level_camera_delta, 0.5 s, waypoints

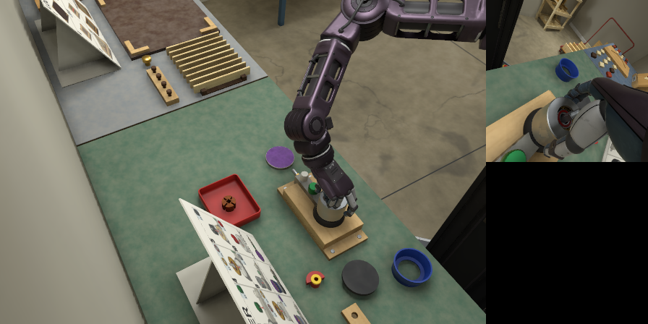R 200 763 510, 0 100 1, 73 1 -69, 68, tips 13 0 104, 20 80 106, 5 81 105, -8 34 55, -18 32 50. Base. Camera 861, 0 78 63, 100 0 0

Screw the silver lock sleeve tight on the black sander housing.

R501500499500468500489t500505500i500494500m500493500r500500500l500500500 B500500500
